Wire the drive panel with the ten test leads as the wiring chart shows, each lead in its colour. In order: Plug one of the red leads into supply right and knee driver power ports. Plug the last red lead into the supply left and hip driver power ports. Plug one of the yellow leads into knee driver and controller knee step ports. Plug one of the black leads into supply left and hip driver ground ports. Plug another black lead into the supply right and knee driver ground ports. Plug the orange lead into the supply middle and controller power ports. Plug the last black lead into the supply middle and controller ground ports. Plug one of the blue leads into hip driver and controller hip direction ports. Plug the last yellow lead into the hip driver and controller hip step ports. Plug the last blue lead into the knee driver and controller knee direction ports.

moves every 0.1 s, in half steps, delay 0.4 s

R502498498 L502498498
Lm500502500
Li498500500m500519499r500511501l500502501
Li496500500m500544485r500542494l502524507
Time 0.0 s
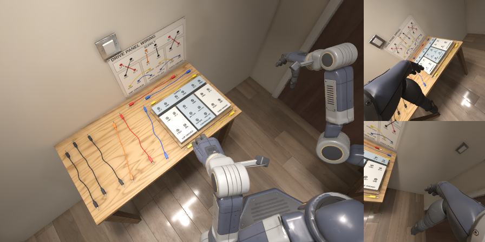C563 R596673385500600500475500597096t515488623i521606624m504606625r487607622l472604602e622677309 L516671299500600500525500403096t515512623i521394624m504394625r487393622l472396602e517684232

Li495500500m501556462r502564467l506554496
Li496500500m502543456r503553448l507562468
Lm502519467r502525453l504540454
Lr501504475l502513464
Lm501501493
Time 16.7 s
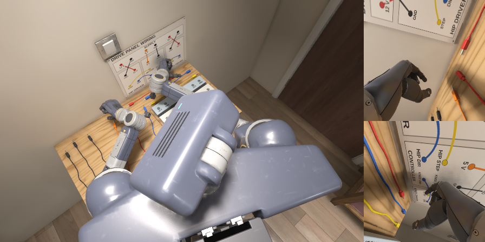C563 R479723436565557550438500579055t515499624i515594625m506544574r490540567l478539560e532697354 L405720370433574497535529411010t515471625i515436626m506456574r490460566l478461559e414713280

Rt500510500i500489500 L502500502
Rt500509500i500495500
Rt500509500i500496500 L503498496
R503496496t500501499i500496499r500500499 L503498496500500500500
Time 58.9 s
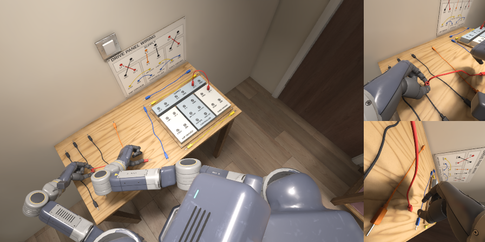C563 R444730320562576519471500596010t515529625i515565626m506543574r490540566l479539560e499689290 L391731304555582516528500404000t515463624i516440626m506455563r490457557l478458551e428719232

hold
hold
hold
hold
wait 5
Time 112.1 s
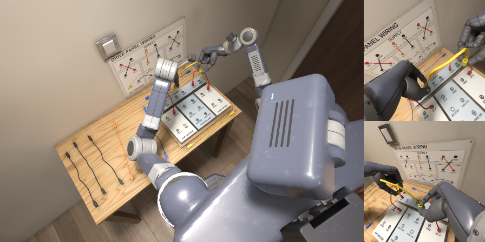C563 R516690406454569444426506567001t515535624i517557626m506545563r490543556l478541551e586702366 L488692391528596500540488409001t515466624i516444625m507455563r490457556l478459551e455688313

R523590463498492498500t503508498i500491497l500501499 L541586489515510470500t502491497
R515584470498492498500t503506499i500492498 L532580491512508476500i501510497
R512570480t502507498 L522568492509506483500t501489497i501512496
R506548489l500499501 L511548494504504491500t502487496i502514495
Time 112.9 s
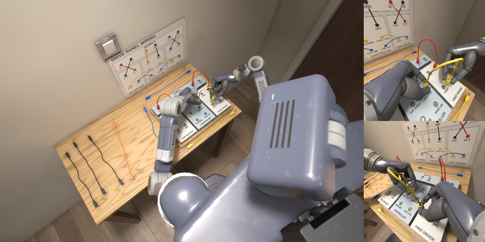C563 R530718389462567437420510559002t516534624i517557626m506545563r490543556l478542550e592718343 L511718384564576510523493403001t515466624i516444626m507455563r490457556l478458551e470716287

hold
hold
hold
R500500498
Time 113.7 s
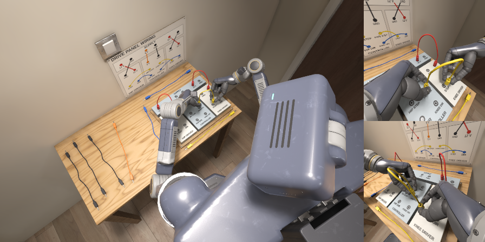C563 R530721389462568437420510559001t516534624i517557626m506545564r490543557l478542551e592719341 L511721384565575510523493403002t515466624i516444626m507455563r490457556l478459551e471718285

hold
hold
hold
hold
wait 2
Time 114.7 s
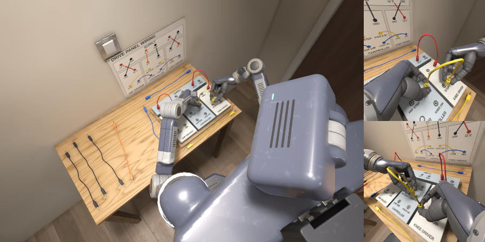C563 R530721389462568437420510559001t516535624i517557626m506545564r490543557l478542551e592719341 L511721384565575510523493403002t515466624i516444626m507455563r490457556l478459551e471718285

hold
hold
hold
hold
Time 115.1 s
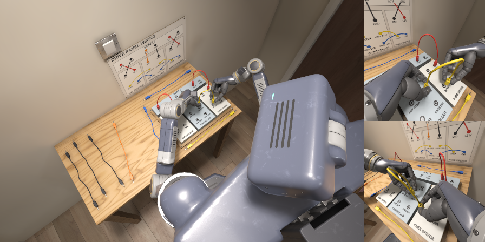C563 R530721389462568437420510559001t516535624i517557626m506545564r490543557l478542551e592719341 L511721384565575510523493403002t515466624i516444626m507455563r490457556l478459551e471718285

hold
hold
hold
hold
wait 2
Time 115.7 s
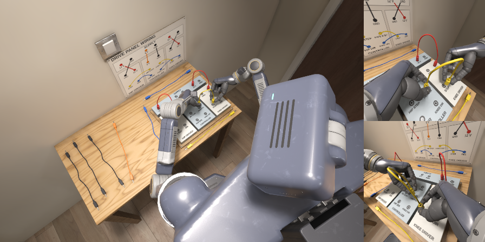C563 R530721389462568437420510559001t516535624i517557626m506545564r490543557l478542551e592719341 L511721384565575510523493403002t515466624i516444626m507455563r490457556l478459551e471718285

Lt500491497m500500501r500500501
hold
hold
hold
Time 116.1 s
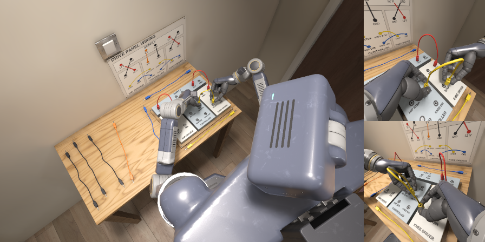C563 R530721389462568437420510559001t516535624i517557626m506545564r490543557l478542551e592719341 L511721384565575510523493403002t515466624i516444626m507455563r490457556l478459551e471718285

hold
hold
hold
hold
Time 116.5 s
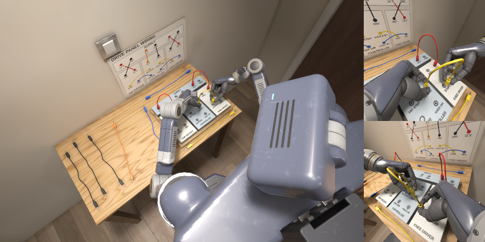C563 R530721389462568437420510559001t516535624i517557626m506545564r490543557l478542551e592719341 L511721384565575510523493403002t515466624i516444626m507455564r490457557l478459551e471718285

hold
hold
hold
hold
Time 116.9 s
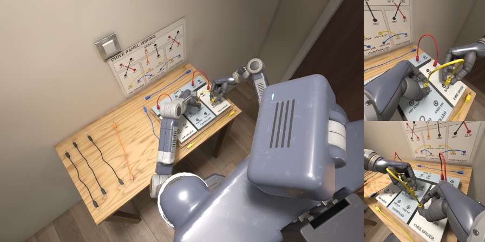C563 R530721389462568437420510559001t516535624i517557626m506545564r490543557l478542551e592719341 L511721384565575510523493403002t514466624i516444626m507455564r490457557l478459551e471718285

hold
hold
hold
Lt502491498
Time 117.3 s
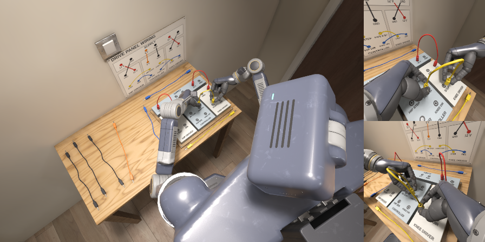C563 R530721389462568437420510559001t516535624i517557626m506545564r490543557l478542551e592719341 L511721384565575510523493403002t514466624i516444626m507455564r490457557l478459551e471718285

hold
hold
hold
hold
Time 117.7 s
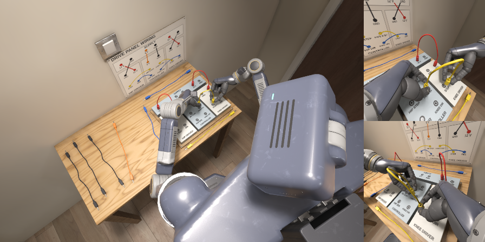C563 R530721389462568437420510559001t516535624i517557626m506545564r490543557l478542551e592719341 L511721384565575510523493403002t514466624i516444626m507455564r490457557l478459551e471718285

hold
hold
hold
hold
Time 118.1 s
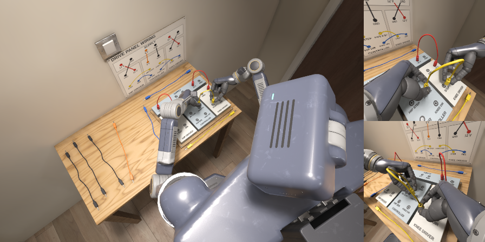C563 R530721389462568437420510559001t516535624i517557626m506545564r490543557l478542551e592719341 L511721384565575510523493403002t515466624i516444626m507455564r490457557l478459551e471718285

hold
hold
hold
Rt502507498
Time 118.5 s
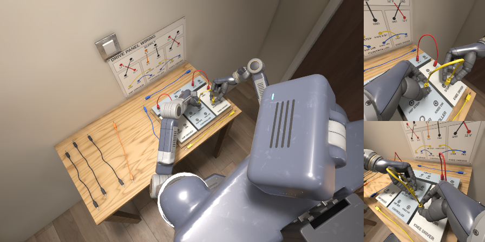C563 R530721389462568437420510559001t516535624i517557626m506545564r490543557l478542551e592719341 L511721384565575510523493403002t515466624i516444626m507455564r490457557l478459551e471718285

hold
hold
hold
hold
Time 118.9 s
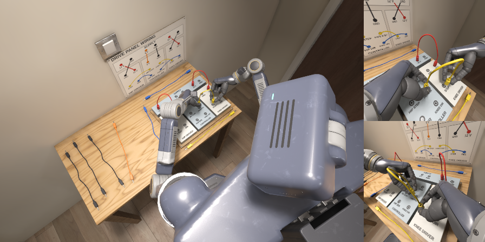C563 R530721389462568437420510559001t516535624i517557626m506545564r490543557l478542551e592719341 L511721384565575510523493403002t515466624i516444626m507455564r490457557l478459551e471718285

hold
hold
hold
Rt500507498i501491496
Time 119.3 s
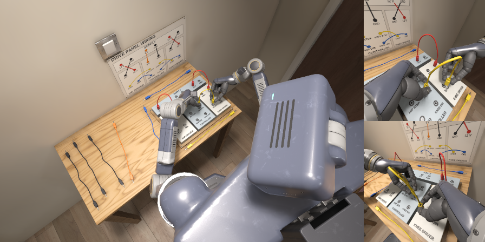C563 R530721389462568437420510559002t517534624i517557626m506545564r490543557l478542551e592719341 L511721384565575510523493403002t515466624i516444626m507455564r490457557l478459551e471718285

hold
hold
hold
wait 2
Rt499507498i501492498
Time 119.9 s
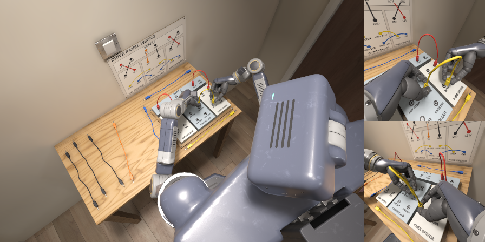C563 R530721389462568437420510559002t517534624i516557626m506545564r490543557l478542551e592719341 L511721384565575510523493403002t515466624i516444626m507455564r490457557l478459551e471718285

hold
hold
hold
hold
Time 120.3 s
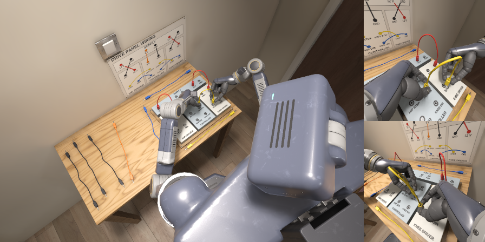C563 R530721389462568437420510559002t517534624i516557625m506545564r490543557l478542551e592719341 L511721384565575510523493403002t515466624i516444626m507455564r490457557l478459551e471718285

hold
hold
hold
hold
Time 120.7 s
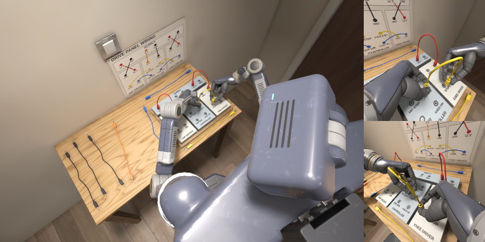C563 R530721389462568437420510559002t516534624i516557626m506545564r490543557l478542551e592719341 L511721384565575510523493403002t515466624i516444626m507455564r490457557l478459551e471718285

hold
hold
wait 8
Rt499507498
hold
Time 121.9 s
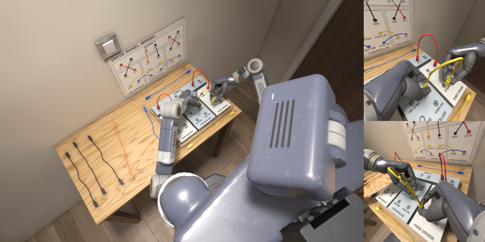C563 R530721389462568437420510559002t516534624i516557626m506545564r490543557l478542551e592719341 L511721384565575510523493403002t515466624i516444626m507455564r490457557l478459551e471718285

hold
hold
hold
L502498498501500506500
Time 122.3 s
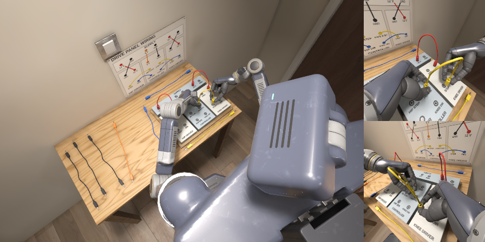C563 R530721389462568437420510559002t516534624i516557626m506545564r490543557l478542551e592719341 L511721384565575510523493403002t515466624i516444626m507455564r490457557l478459551e471718285

L504496499500502514500
L504494499496502522500
L504496501495502528500
L506496501495502526500
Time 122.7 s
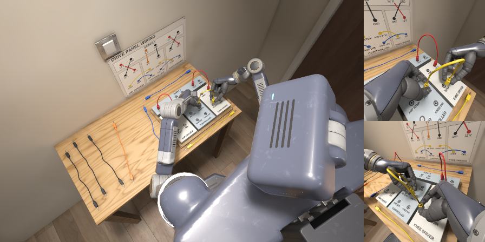C563 R530721389462568437420510559002t515534624i516557626m506545564r490543557l478542551e592719341 L511721384565575510523493403002t515466624i516444626m507455564r490457557l478459551e471718285

L504496499497500518500
L502496498501500508500
hold
hold
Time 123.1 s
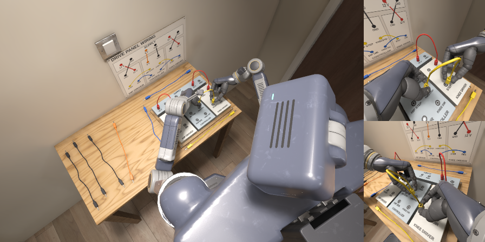C563 R530721389462568437420510559002t515534624i516557626m506545564r490543557l478542551e592719341 L512721384553585507523494403002t515466624i516444626m507455564r490457557l478459551e470715289

hold
hold
R500500498502500500500 L500502498496500497500
R500500498504498501500 L498506498495500495500
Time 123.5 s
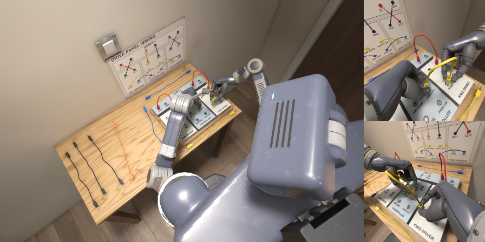C563 R530721389462568437420510559002t515534624i516557626m506545564r490543557l478542551e592719341 L512720384546589507523495403002t515466624i516444626m507455564r490457557l478459551e469714292

R502502498504498501500 L498508500495498493500
R502506500504500501500 L498512500495498493500
R502510500 L500512498497500495500
R500510498 L500512498
R500508498 L498512498t501489497i502510497r499500499
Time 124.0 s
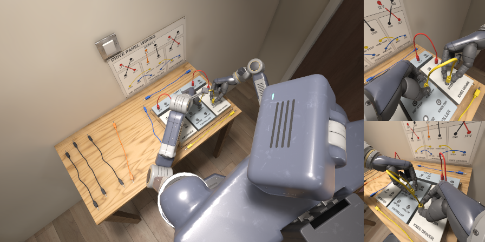C563 R530721389462568438420510559002t515534624i516557626m506545564r490543557l478542551e592719341 L512721384547588505523493403002t515466624i516444626m507455564r490457557l478459551e469714292

R498506498 L498510498t500490497i501508497m500500499
Lt500489497i502510497
Lt499487496i502512496
Rt500509497i502489496 Lt499486495i502513495l500499500
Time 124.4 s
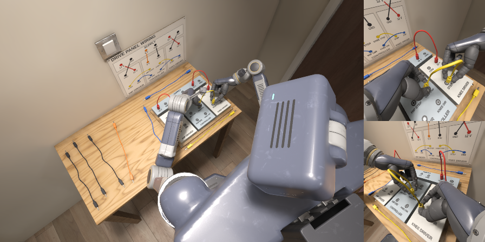C563 R531723389462569439420508559002t515534624i516557626m506545564r490543557l478542551e592720340 L512723385550586503523490403002t516466624i516444626m507455564r490457557l478459551e469714292

R500500498t500510497i502488496m500500499r500500499 Lt499484495i502515494
Rt501513496i503485494 L500500498t500482494i503518493e489494502
Rt501512496i502488495 Le471484505
Rt500510497i501489496 Le454476506
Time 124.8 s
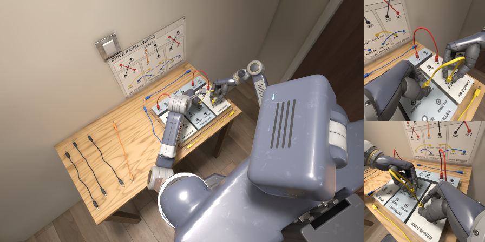C563 R531724389462569439420508559002t515534624i516557626m506545564r490543557l478542551e592720339 L512724385550586503523490403001t517465624i516443626m507455563r490457556l478459551e470714291

Rt500507498i500493497 Lt499485495i502515494e448470509
Rt500508498i501491497 Lt499483494i502517493e446464509
Rt501510497i502489496 Lt499482494i502518493e445458511
Rt500507498i501492497 Le445452513
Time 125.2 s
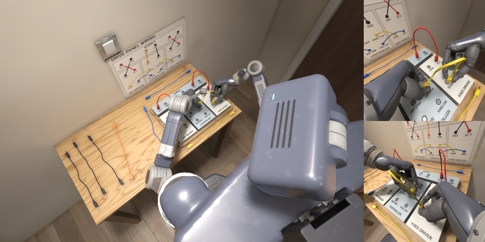C563 R531724389462569439420508559001t515534624i517556626m506545563r490543556l478541551e592720339 L512724385550586503523490403001t516465624i517444626m507455563r489457556l478458551e467713291

Ri501492498 Lt500482493i503517493e449448513
Le450442516
Rm500500501 Le454438518
Lt499485495i500514494e460436517
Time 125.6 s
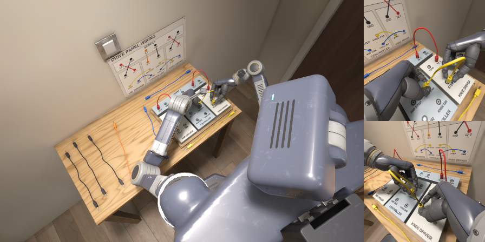C563 R531724389462569439420508559002t515534624i516557625m506545563r490543556l478541551e592720339 L512724385550586503523490403001t516465624i517444626m507455563r489457556l478458551e455705293

Rt501509497i502490496 Lt500484494i500516493e476456512
Rt500508498i501492497m500500499 Lt500485495i499516494
Lt501484494i501517493
Lt501483494i501518493
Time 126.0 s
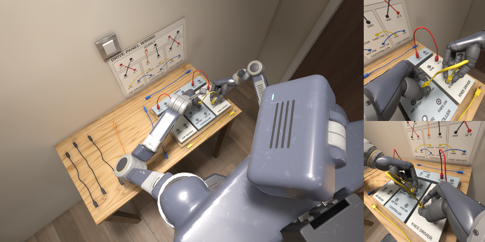C563 R531724389462569439420508559002t515534624i516557626m506545563r490543556l478541551e592720339 L512725385550586503523490403000t516465624i519444626m507455563r489457556l478458551e444693296

Rm500500501 Lt502486495i503516494
Lt502484495
L500496498t502483494i503518493
L500490498
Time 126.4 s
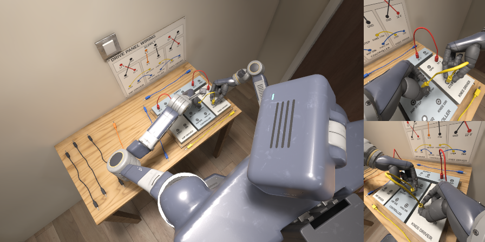C563 R531724389462569439420508559002t515534624i516556626m507545563r490543556l478541551e592720339 L512724385550586503523490403000t515464624i516443626m507455563r489457556l478458551e440687298

L501486496503498496500t501488496i502513495
L501484496505496493500t501493498i501509497
L499490496508492487500
L499496494511490482500
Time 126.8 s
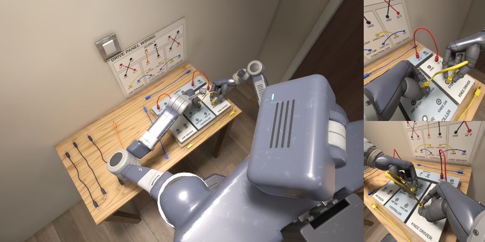C563 R531724389462569439420508559002t515534624i516557626m507545564r490543556l478541551e592720339 L512724385550586503523490403000t515464624i516443626m507455563r489457556l478458551e440687298

L497500493514488480500m500500501
L497500493516488478500
L499500494516488478500e515542450
L499500494516488480500
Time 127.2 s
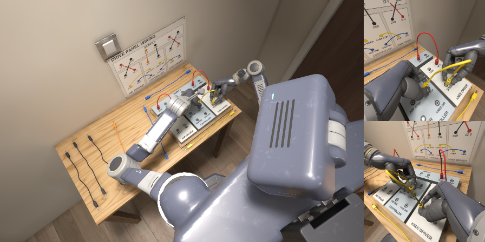C563 R531724389462569439420508559002t515534624i516557626m507545564r490543556l478541551e592720339 L512722384555583507526492404001t515465624i516443626m507455563r489457556l478458551e440689295

L499502494516488480500
L499502494516488478500
L499502494514488480500
L499500496513488482500
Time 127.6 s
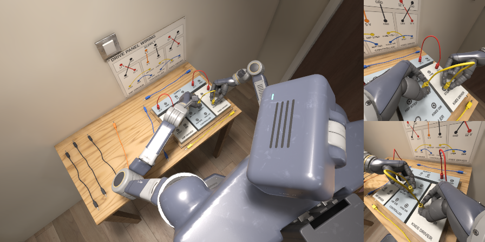C563 R531724389462569439420508559002t515534624i516557626m507545564r490543556l478541551e592720339 L512721384567571523535499406001t515465624i516443626m507455564r489457556l478458551e443699284

L499500496511490484500
L501502496508494489500
L500500498505496495500
hold
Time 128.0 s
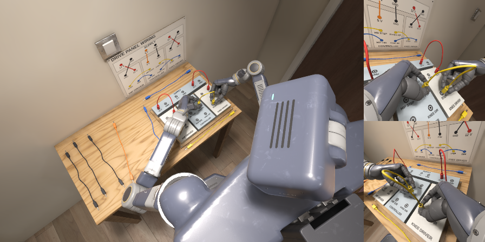C563 R531724389462569439420508559002t515534624i516557626m507545564r490543556l478541551e592720339 L511721384574556537543503410001t515465624i516443626m507455564r489457556l478458551e450709273

hold
hold
L500500498494500501500
L502502498489500502500
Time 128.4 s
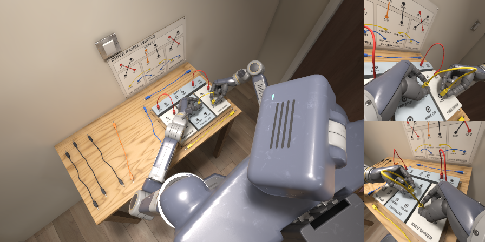C563 R531724389462569439420508559002t515534624i516557626m507545564r490543556l478541551e592720339 L512721383576549543548504412001t515465624i516443626m507455564r489457556l478458551e456714267

L504504499487502504500
L502506500485500503500
L502508500e489492516
L500510498498500502500e493494505
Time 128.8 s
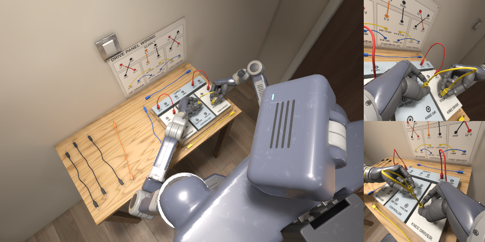C563 R531724389462569439420508559002t515534624i516557626m507545564r490543556l478541551e592720339 L511721383575550543548503412001t515465624i516443626m507455564r489457556l478458551e456714267

Rt500509497 L500508498
Rt500508498m500500499 L500506498
hold
hold
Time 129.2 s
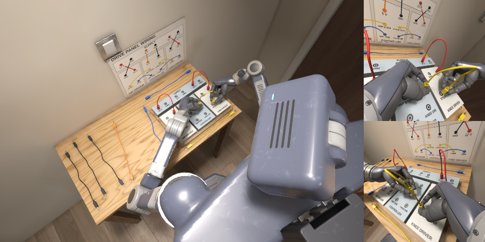C563 R531724389462569439420508559002t515534624i516557626m507545564r490543556l478541551e592720339 L512723384575555538547496412001t515465624i516443626m507455564r489457556l478458551e454712271

Lt501490497i502511497
Lt501488496i502513496m500500499
Lt502485495i503515494
L500500498497500504500t502484494i503517493
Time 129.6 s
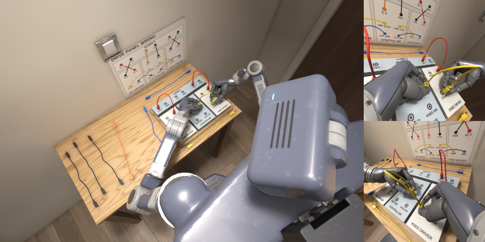C563 R531724389462569439420508559002t515534624i516557626m507545563r490543556l478541551e592720339 L512724384574555538547496412001t515465624i516443626m507455564r489457556l478458551e454712271

L502498498494500509500t502482494i503518493
L502496500494500513500
L504496501491502517500t501487496i501511496
L502496498491502519500t501492498i501507498
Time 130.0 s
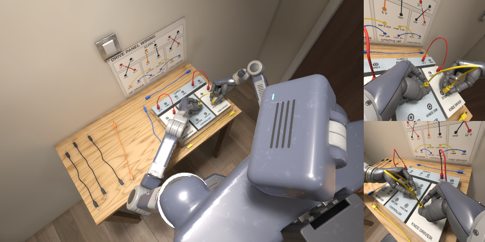C563 R531724389462569439420508559002t515534624i516557626m507545563r490543556l478541551e592720339 L512724384574555538547496412001t515465624i516444626m507455563r489457556l478458551e454712271

L502496498491500519500i501509497
L502498500493500515500
Rt501510497i502491497 L502498498494500511500m500500501
Rt500508498i501493498
